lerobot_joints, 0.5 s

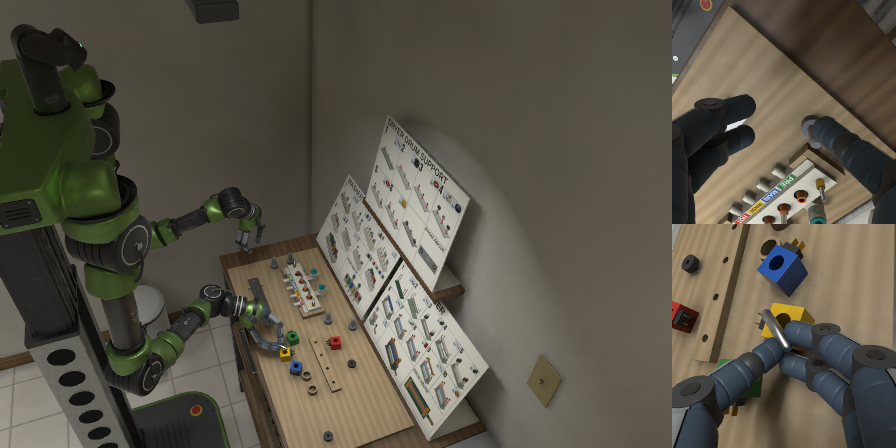R joints -48 -13 92 -79 -67 -127, 426 -141 55, 42 -64 -64, -90 -21 -38, 0, tips 0 -8 145, 12 9 147, -12 3 145. L joints -5 -8 117 -25 -77 -142, 459 235 124, 0 -1 -100, 82 57 0, 39, tips 0 29 146, 12 -27 146, -12 -27 146. Torso joints 759. Base. Camera 172 -1090 1353, 31 70 -65, 92 -38 4
{"right_j1.pos": -48.0, "right_j2.pos": -13.3, "right_j3.pos": 91.7, "right_j4.pos": -79.2, "right_j5.pos": -67.2, "right_j6.pos": -126.5, "right_grip.pos": 0, "right_thumb_x.pos": 0.0, "right_thumb_y.pos": -8.3, "right_thumb_z.pos": 145.4, "right_index_x.pos": 11.5, "right_index_y.pos": 9.0, "right_index_z.pos": 147.3, "right_middle_x.pos": -11.5, "right_middle_y.pos": 3.2, "right_middle_z.pos": 145.2, "left_j1.pos": -4.6, "left_j2.pos": -8.3, "left_j3.pos": 116.8, "left_j4.pos": -24.5, "left_j5.pos": -76.6, "left_j6.pos": -141.7, "left_grip.pos": 31, "left_thumb_x.pos": 0.0, "left_thumb_y.pos": 28.6, "left_thumb_z.pos": 145.5, "left_index_x.pos": 11.5, "left_index_y.pos": -27.2, "left_index_z.pos": 146.5, "left_middle_x.pos": -11.5, "left_middle_y.pos": -27.2, "left_middle_z.pos": 146.5, "t1.pos": 759.4, "forward.pos": 0.0, "left.pos": 0.0, "turn_left.pos": 0.0}

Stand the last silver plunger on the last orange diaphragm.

{"right_j1.pos": -47.7, "right_j2.pos": -13.3, "right_j3.pos": 93.4, "right_j4.pos": -77.9, "right_j5.pos": -67.5, "right_j6.pos": -127.6, "right_grip.pos": 0, "right_thumb_x.pos": 0.0, "right_thumb_y.pos": -5.3, "right_thumb_z.pos": 143.8, "right_index_x.pos": 11.5, "right_index_y.pos": 3.2, "right_index_z.pos": 145.2, "right_middle_x.pos": -11.5, "right_middle_y.pos": 2.5, "right_middle_z.pos": 145.0, "left_j1.pos": -4.6, "left_j2.pos": -8.3, "left_j3.pos": 116.8, "left_j4.pos": -24.5, "left_j5.pos": -76.6, "left_j6.pos": -141.7, "left_grip.pos": 31, "left_thumb_x.pos": 0.0, "left_thumb_y.pos": 29.0, "left_thumb_z.pos": 146.0, "left_index_x.pos": 11.5, "left_index_y.pos": -27.6, "left_index_z.pos": 146.5, "left_middle_x.pos": -11.5, "left_middle_y.pos": -27.6, "left_middle_z.pos": 146.5, "t1.pos": 759.4, "forward.pos": 0.1, "left.pos": 0.1, "turn_left.pos": 0.0}
